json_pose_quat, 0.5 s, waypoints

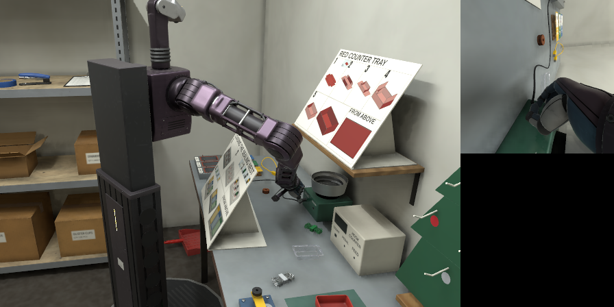R 444 -310 39, 53 -38 -76, 52 85 -6, 0, tips 21 34 86, 17 43 86, 6 37 58, -8 35 52, -18 33 47. Base. Camera -596 -1087 705, 61 71 -35, 76 -65 1
{"arm": {"position": [0.444, -0.310, 0.039], "rotation": [0.327, 0.241, 0.906, -0.120], "gripper": 0.000, "thumb": [0.021, 0.034, 0.086], "index": [0.017, 0.043, 0.086], "middle": [0.006, 0.037, 0.058], "ring": [-0.008, 0.035, 0.052], "little": [-0.018, 0.033, 0.047]}, "base": [0.000, 0.000, 0.000]}

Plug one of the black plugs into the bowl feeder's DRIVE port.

{"arm": {"position": [0.457, -0.318, 0.041], "rotation": [0.331, 0.245, 0.902, -0.125], "gripper": 0.017, "thumb": [0.013, 0.018, 0.091], "index": [0.014, 0.060, 0.093], "middle": [0.006, 0.036, 0.061], "ring": [-0.008, 0.034, 0.055], "little": [-0.018, 0.033, 0.049]}}
